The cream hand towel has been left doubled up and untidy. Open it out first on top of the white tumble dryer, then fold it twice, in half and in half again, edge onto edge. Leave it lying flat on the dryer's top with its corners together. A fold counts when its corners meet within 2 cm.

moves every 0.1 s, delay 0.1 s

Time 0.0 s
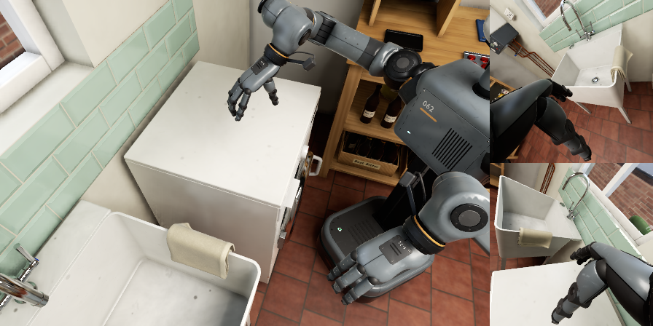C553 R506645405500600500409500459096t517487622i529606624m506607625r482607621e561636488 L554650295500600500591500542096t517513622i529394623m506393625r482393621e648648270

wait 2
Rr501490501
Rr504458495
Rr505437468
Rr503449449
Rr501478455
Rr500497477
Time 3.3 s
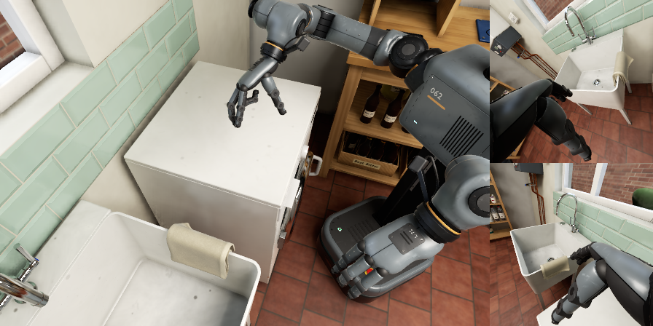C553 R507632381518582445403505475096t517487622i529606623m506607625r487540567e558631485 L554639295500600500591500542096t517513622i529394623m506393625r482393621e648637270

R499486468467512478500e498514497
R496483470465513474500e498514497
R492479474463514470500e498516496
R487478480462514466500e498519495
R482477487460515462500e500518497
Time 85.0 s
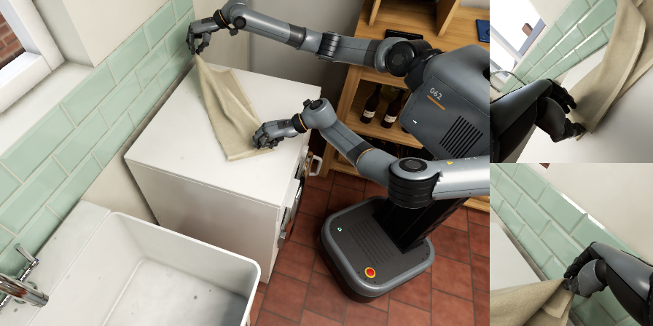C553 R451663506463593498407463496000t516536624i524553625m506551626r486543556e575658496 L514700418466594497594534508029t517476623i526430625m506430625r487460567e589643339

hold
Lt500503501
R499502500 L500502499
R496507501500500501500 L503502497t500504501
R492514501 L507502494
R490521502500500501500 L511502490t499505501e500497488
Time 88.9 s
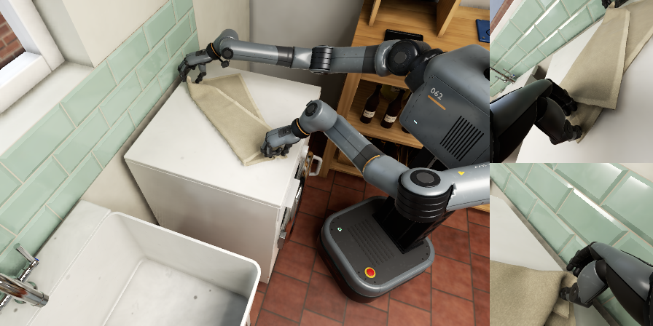C553 R443694504466594499406466496037t517520623i526573624m506573624r487541566e568665485 L523702411495600500600505499027t515480623i525436625m506437625r487460567e590639330

Lt501494500i499507499m500505500
Rt500501500 Lt502492500i499507500m500505500
Lt502491500i499506500m500505500
Lt501492500i499507500m500505500
Lt501492500i499508499m500505500
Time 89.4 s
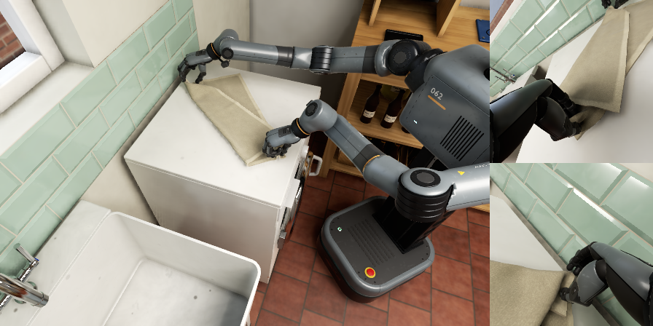C553 R443694504466594499406466496037t517520623i526574625m506574625r487540566e568665486 L523702411495600500600505499011t516473624i524446626m506445625r487460567e589639330

Lt501492499m500505500
Lt501494500m500505500
Lt501494499i500503499m500501499
Lt502485496i499507497m500505497r500500498
Lt503474491i499512495m500510494r500500497
Lt505466486i499516492m500514492r500500497
Lr500500497
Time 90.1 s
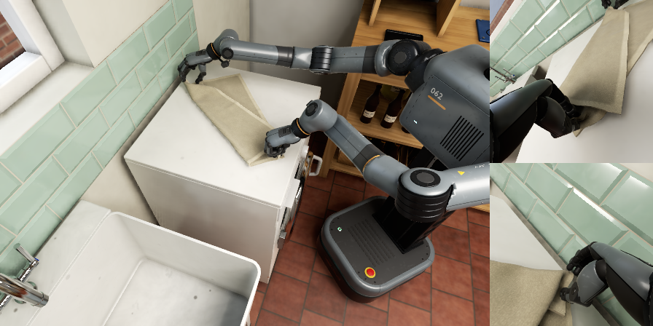C553 R443694504466594499406466496037t517520623i526574625m506574625r487540566e568665486 L523702411495600500600505499001t516469624i524452624m506451624r487460565e589639330

Lr500500497
Lr500500497
Lr500500497
Lr500500497
hold
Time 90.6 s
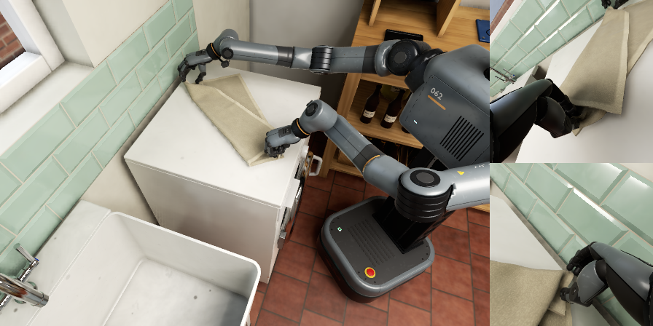C553 R443694504466594499406466496037t517520623i526574625m506574625r487540566e568665486 L523702411495600500600505499000t516467624i524451624m506451624r487460561e589639330

Lr500499498
hold
R498502499 L499505498r500499499
Lr500499499
Lr500499499
Lr500499499
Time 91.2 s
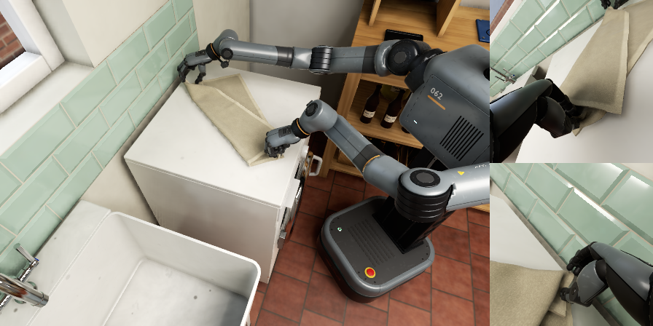C553 R442695504466594499406466496037t517520623i526574625m506574625r487540566e567665485 L523702411495600500600505499000t516467624i524451624m506451624r487458557e590639330

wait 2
R502496501500499499500
R507489503500498498500
R514481506500497497500
R520476508500496496500
R530483511501493493500
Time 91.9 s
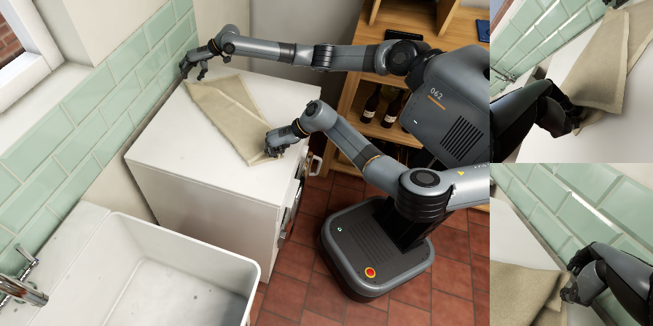C553 R446690505468595498405468493037t517520623i526574625m506574625r487540566e570663489 L523702411495600500600505499000t516467624i524451624m506451624r486458556e590639330

R540494514502490491500
R546504516502488490500
R548508516502488489500
R546510515502489489500
R543510514502489490500
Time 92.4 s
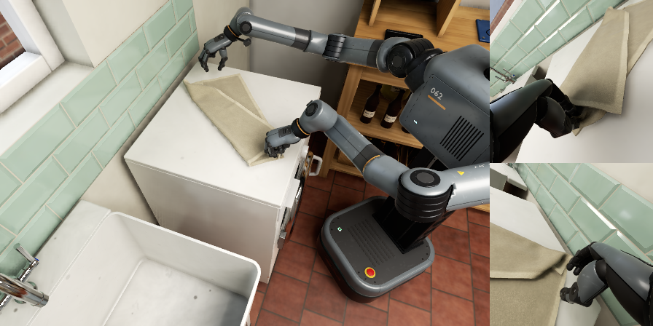C553 R468687512484599497405483475037t517520623i526574625m506574625r487540566e583661500 L523702411495600500600505499000t516467624i524451624m506451624r486458556e590639330

R534516512501491492500
R522524508500496495500
R513527505
R506523502500499499500e507506500
R501520501e503503499
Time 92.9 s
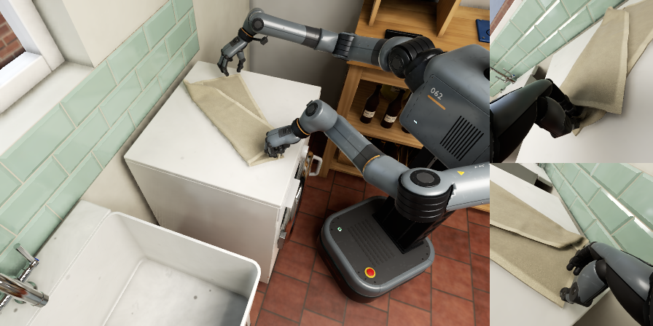C553 R485698518495600498407495464037t517520623i526574625m506574625r487540566e593664504 L523702411495600500600505499000t516467624i524451624m506451624r486458556e590639330

R500517500
R499511499
hold
hold
Ri500499500m500498500
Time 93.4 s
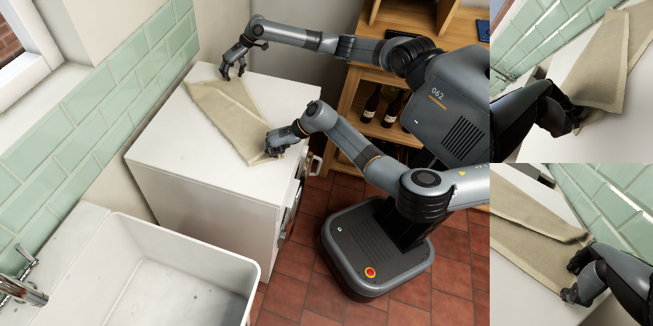C553 R485702518495600499407495463037t516520623i526574625m506574625r487540566e593665504 L523702411495600500600505499000t516467624i524451624m506451624r486458556e590639330

Rt501504500i500495500m500495500
hold
Ri500495500m500495500
Ri500495500m500495500
R499508500t500504500i500495500m500495500
Ri500495500m500495500
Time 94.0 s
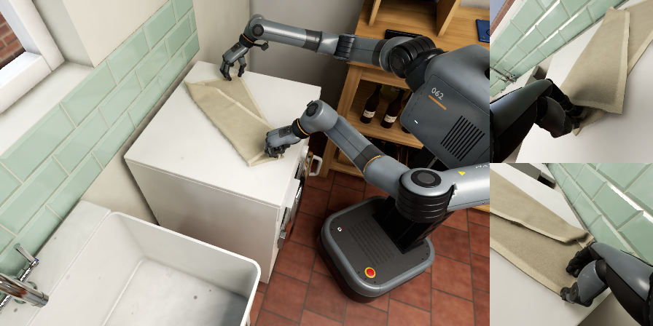C553 R485702518495600499407495463029t516521623i525567625m506567625r487540566e593665504 L523702411495600500600505499000t516467624i524451624m506451624r486458556e590639330

Rt500504500i500495500m500495500
Rt501505500i500495500m500495500
Ri499494500m500495500
Rt501505500i499494500m500495500
Rt501506500i499494500m500495500
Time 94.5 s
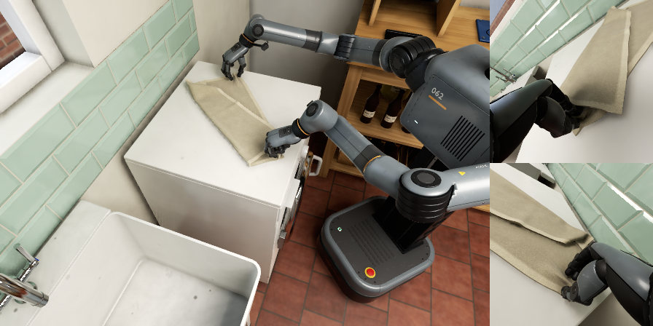C553 R485701518495600499407495463018t516524623i525559625m506559625r487540566e593665504 L523702411495600500600505499000t516467624i524451624m506451624r486458556e590639330

Ri499493500m500495500
Rt500506500i499493499m500495500
Rt500506500i499492498m500495500
Rt500506500m500495500
Rt500501500m500495500
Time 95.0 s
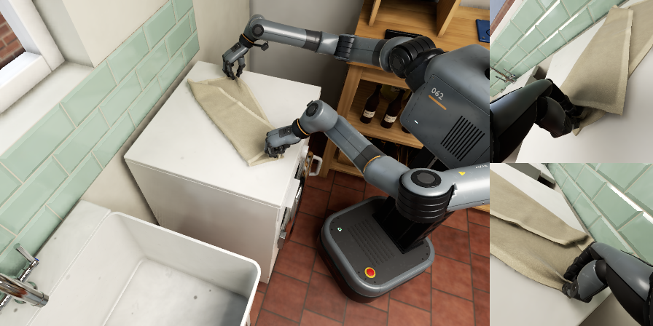C553 R485701518495600499407495463005t516530624i524551625m506552625r487540566e593665504 L523702411495600500600505499000t516467624i524451624m506451624r486458556e590639330

Rt501511497i500495498m500496497
Rt503522493i499489496m500491495r500500497
Rt504532487i499484493m500487491
Rm500487492r500500497
Rt504531487m500487492r500500497
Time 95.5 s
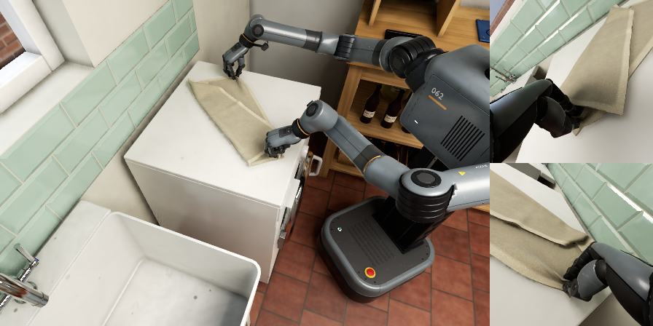C553 R485702518495600498407495463000t516533623i524549625m506549624r487540563e593665504 L523702411495600500600505499000t516467624i524451624m506451624r486458556e590639330

Rr500500497
Ri499483492r500500497
Rr500500497
R499507501t504531487
R499501501499501501500r500501498 L499499500500500501500
R499493501498501502500 L500490500500500503500e500492496
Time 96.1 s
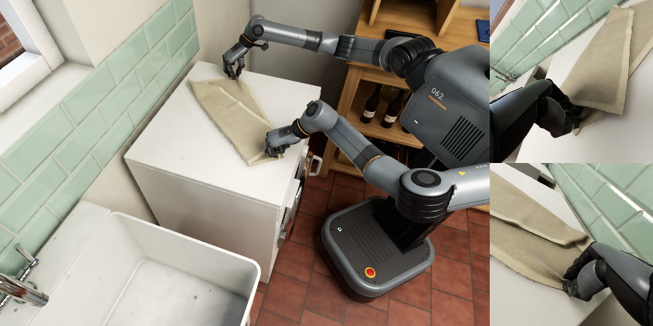C553 R485702518495600498407495463000t517533623i524550625m506549624r487540559e593665504 L523702411495600500600505499000t516467624i524451624m506451624r486458556e590639330

R499478501498501505500m500486492r500501499 L501476501500500506500e499486495
R499464501498502507500r500501499 L504463502500500507500e499483495
R499457499497502508500r500501499 L504457502500500508500e500482495
R497454498497502509500r500501499 L502455501500500509500e500480494
R493456497497502509500 L498456498500500510500e501482492
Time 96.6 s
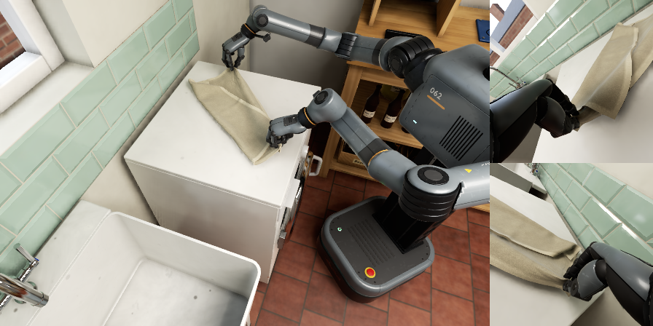C553 R484685517484598494407482466000t517533623i524550625m506549624r487542557e596663506 L523685412483598500598517499000t516467624i524451624m506451624r486458556e590630326

R489453496496503510500 L494453496500500512500e503481492
R487450494496503511500 L491451495500500513500t505469487e503480492
R487453493497503510500 L491453494500500512500e503483494
R487453493497503510500 L490454493500500512500e503482495
R488459494497502510500 L491460493500500511500e504485493
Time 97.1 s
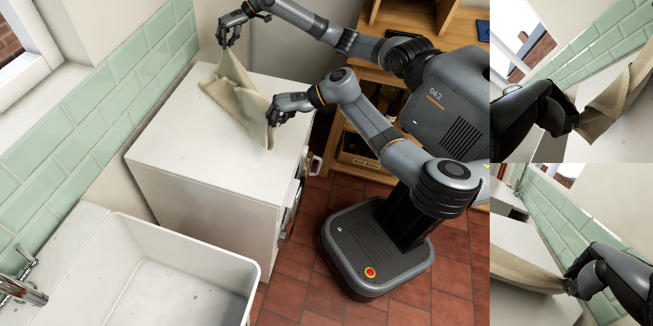C553 R478662515467594490410465472000t517534623i524550625m506549624r486543556e594660506 L519661410463593500593537499000t516467624i524451624m506451624r486458556e591622323

R490468495498502508500 L492468496500500509500
R493478497498502505500 L494478497500500506500
R496488498499501503500 L497488499500500503500
hold
R500500500
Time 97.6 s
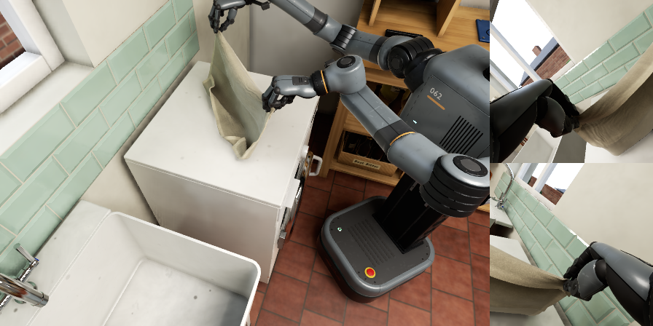C553 R473646512455588487415453477000t516534623i524550625m506549624r486543556e590658506 L515646408450587500587550500000t516467624i524451624m506451624r486458556e592616321

L501500499
hold
hold
hold
R501499500 L500500500
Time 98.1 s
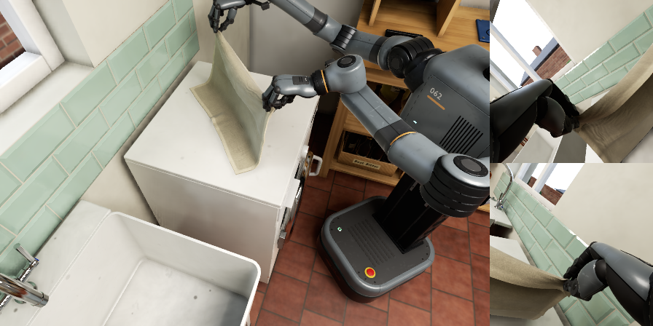C553 R473646512455588487415453477000t516534623i524550625m506549624r486543556e590658506 L516646408450587500587550500000t516467624i524451624m506451624r486458556e592616321

R502499500
hold
hold
hold
hold
